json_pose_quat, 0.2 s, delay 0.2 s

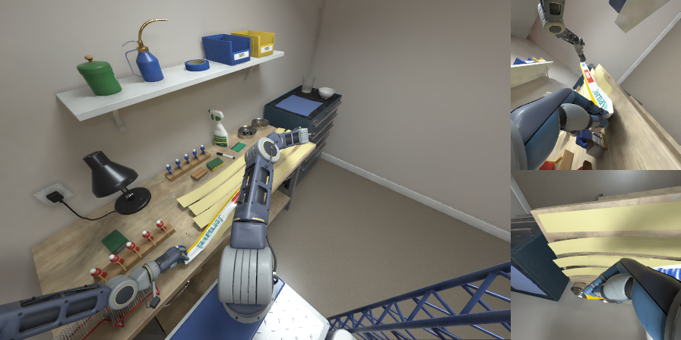R 521 -892 1069, 60 -80 2, 20 12 -97, 0, tips 6 42 103, 16 34 102, 5 39 53, -8 36 47. L 478 -60 919, 3 -40 -91, -5 91 -41, 0, tips 12 -35 106, 23 -41 105, 5 -43 107, -8 -36 47. Head -50 45. Camera 115 -63 1645, 45 -54 -71, -77 -64 0
{"right": {"position": [0.521, -0.892, 1.069], "rotation": [0.303, -0.142, 0.685, -0.647], "gripper": 0.000, "thumb": [0.006, 0.042, 0.103], "index": [0.016, 0.034, 0.102], "middle": [0.005, 0.039, 0.053], "ring": [-0.008, 0.036, 0.047]}, "left": {"position": [0.478, -0.060, 0.919], "rotation": [0.007, -0.029, 0.978, -0.207], "gripper": 0.000, "thumb": [0.012, -0.035, 0.106], "index": [0.023, -0.041, 0.105], "middle": [0.005, -0.043, 0.107], "ring": [-0.008, -0.036, 0.047]}, "head": [-0.873, 0.785]}

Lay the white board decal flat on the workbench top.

{"right": {"position": [0.518, -0.900, 1.029], "rotation": [0.294, -0.120, 0.686, -0.655], "thumb": [0.013, 0.049, 0.101], "index": [0.016, 0.030, 0.100], "middle": [0.005, 0.038, 0.053]}, "left": {"position": [0.478, -0.058, 0.914], "rotation": [0.007, -0.030, 0.978, -0.205], "thumb": [0.014, -0.052, 0.100], "index": [0.018, -0.033, 0.101], "middle": [0.005, -0.033, 0.102], "ring": [-0.008, -0.035, 0.048]}}
